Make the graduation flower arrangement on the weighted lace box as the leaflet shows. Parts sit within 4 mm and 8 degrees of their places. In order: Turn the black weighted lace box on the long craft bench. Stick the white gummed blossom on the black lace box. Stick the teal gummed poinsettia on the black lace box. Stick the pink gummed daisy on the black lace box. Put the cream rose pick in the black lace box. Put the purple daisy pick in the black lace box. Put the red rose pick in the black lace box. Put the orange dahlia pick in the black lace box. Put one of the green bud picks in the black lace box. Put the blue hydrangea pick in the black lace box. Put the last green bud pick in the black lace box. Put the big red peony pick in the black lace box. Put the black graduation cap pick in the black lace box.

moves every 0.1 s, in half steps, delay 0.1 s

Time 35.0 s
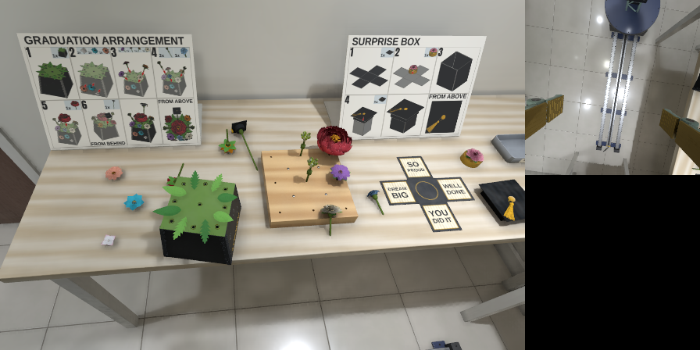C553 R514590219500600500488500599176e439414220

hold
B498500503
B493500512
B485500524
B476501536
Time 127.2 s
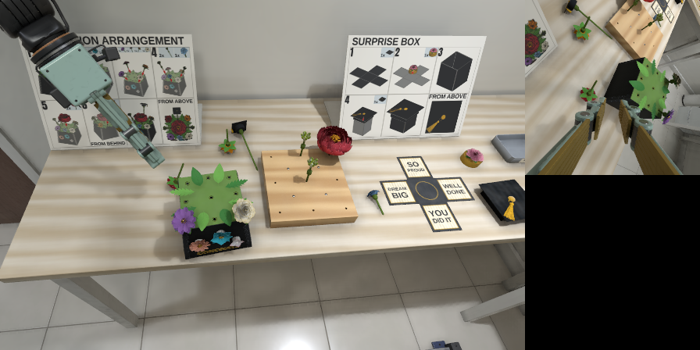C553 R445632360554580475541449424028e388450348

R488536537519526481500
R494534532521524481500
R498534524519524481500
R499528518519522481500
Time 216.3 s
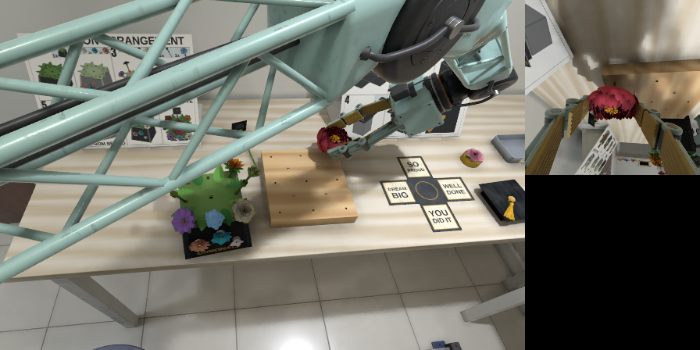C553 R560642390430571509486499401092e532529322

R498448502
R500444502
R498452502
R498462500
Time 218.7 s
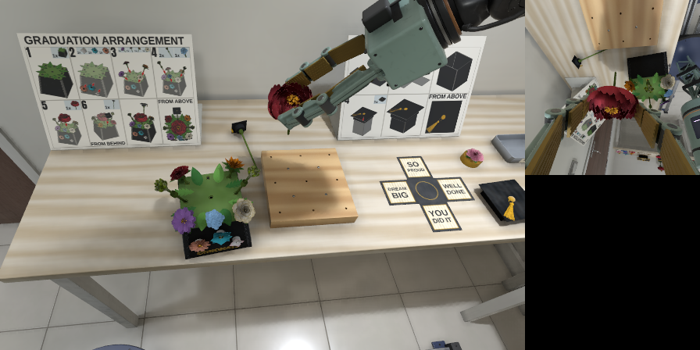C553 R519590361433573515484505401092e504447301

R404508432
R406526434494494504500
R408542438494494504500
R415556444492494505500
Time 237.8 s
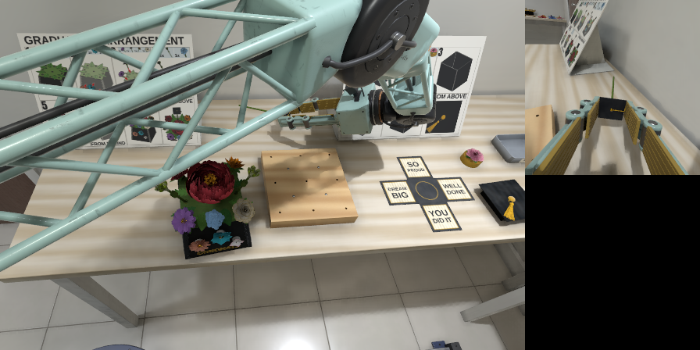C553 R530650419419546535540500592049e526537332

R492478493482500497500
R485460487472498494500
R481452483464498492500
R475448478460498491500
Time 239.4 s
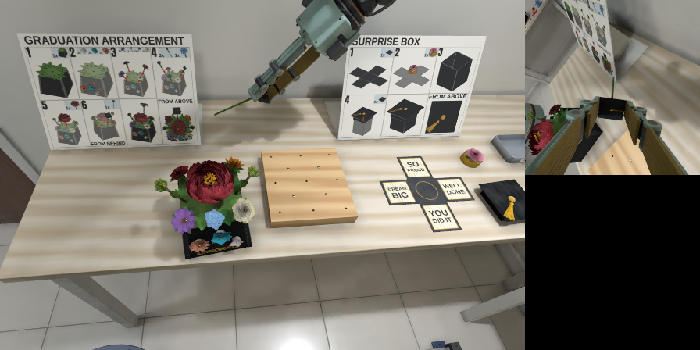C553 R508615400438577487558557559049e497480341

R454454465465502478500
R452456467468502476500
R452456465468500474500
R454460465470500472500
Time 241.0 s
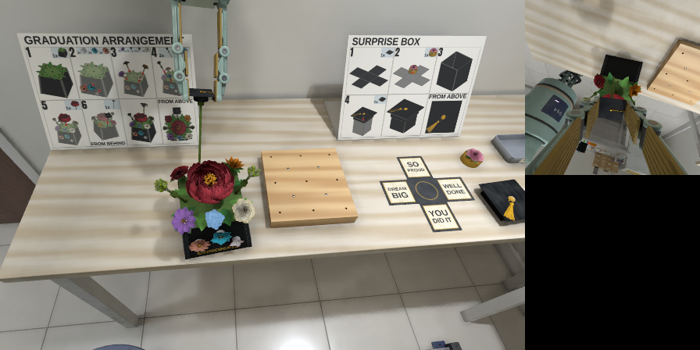C553 R475595372506576435597511522049e442447350

R491506489493498482500
R496504496497498492500
hold
R500500500500500500500
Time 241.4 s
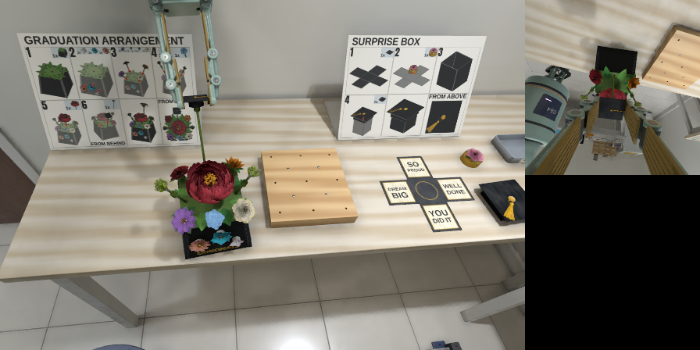C553 R473596369518571432597499524049e436448353

hold
R500502500
R502510496
R505516492
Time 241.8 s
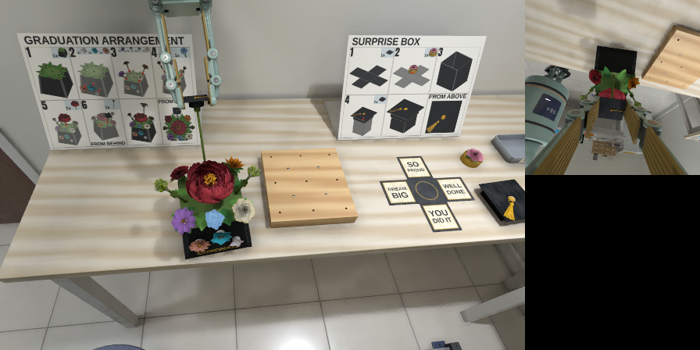C553 R473597369518571432597499524049e436448353

R505518490
R503516490
R501518492
R503520492
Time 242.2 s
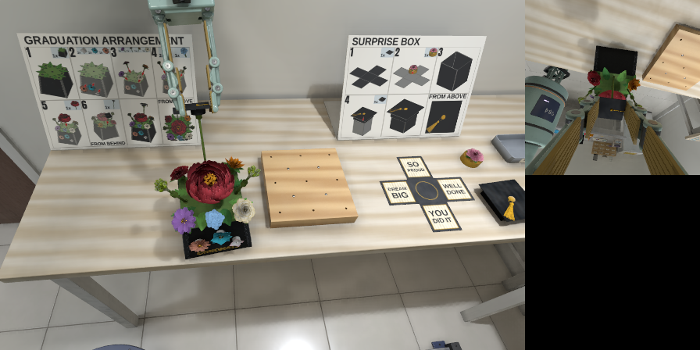C553 R474600368518571431597499524049e437450354

R503522490
R505526488
R503524488
R503522492
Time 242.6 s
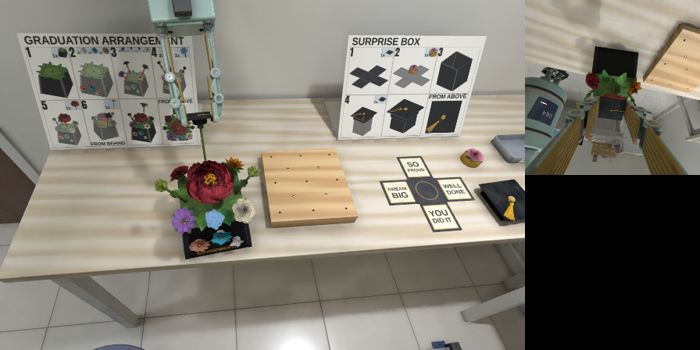C553 R474605365518571431597499524049e438452355

R500512494
hold
hold
R500500500
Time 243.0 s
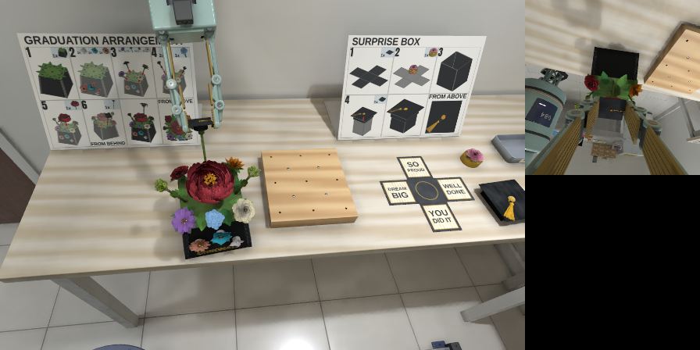C553 R475607364518571432597499524049e439453356

R500502500500500500515
R500500500500500500513
hold
hold
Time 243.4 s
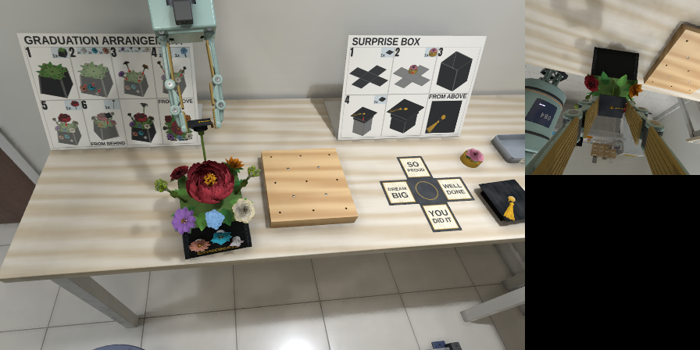C553 R475607364518571432597498524061e439453356

R500498504
R497486514
R492468524
R493446522
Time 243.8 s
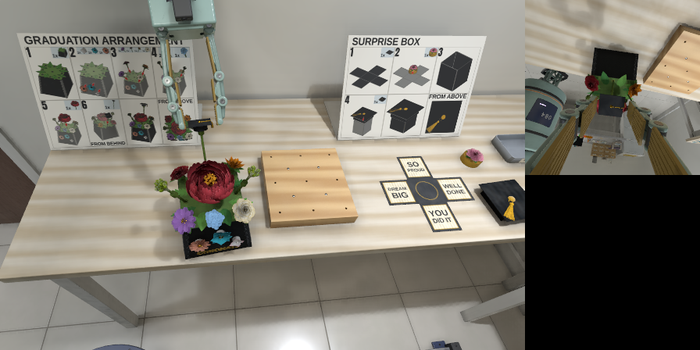C553 R474606366518571432597499524063e438452355

R495430510
R499420486
R500422468
R502436470
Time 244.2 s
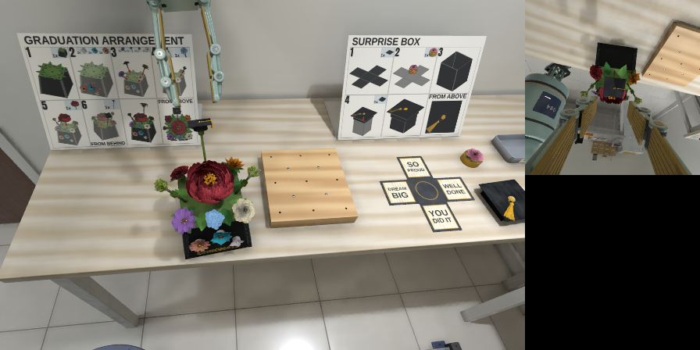C553 R473591366518571432597498524063e435445350

R503456482
R504480494
hold
hold
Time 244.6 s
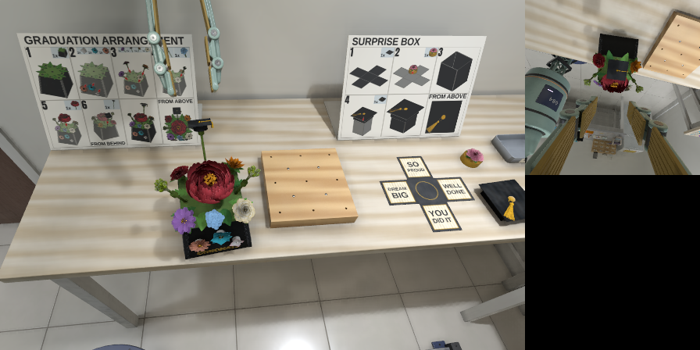C553 R474583363518572433597498524063e434437343

hold
hold
hold
hold
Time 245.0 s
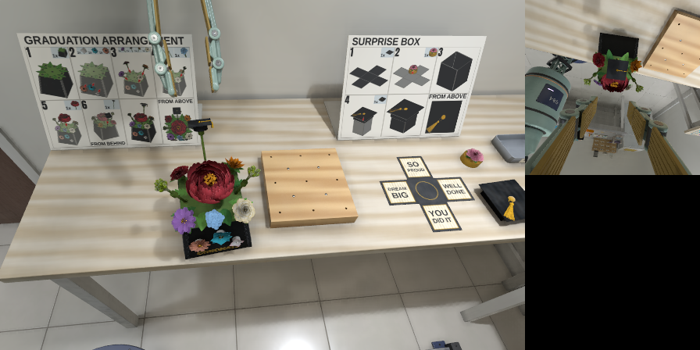C553 R474583363518571432597499524063e435438344

hold
hold
hold
hold
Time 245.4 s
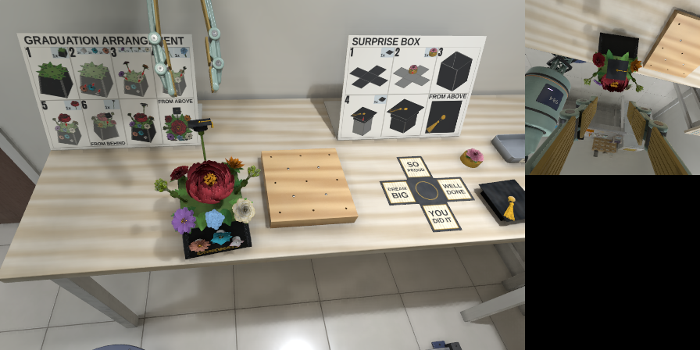C553 R474583363518571432597499524063e435438344

hold
hold
hold
hold
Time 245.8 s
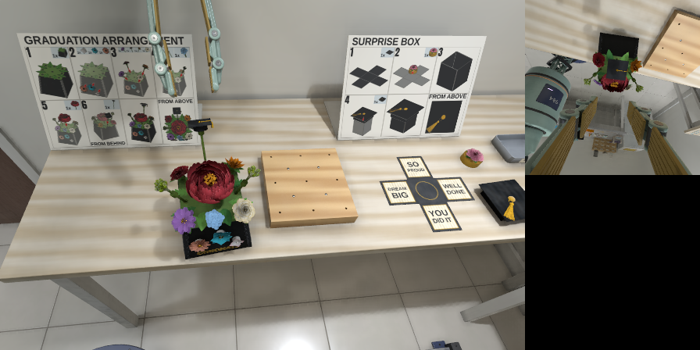C553 R474583363518571432597499524063e435438344

done
